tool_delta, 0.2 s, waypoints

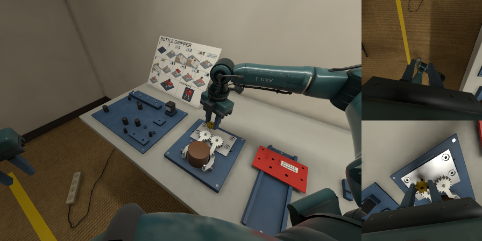R 122 380 405, 0 100 0, 58 0 -82, 32. L -408 340 173, 0 100 0, 78 0 63, 32. Base. Head -18 42. Camera 1277, 0 67 74, 100 0 0

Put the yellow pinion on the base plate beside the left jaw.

R499499512500500500468 L500500500500500502501 B500500500 E500500
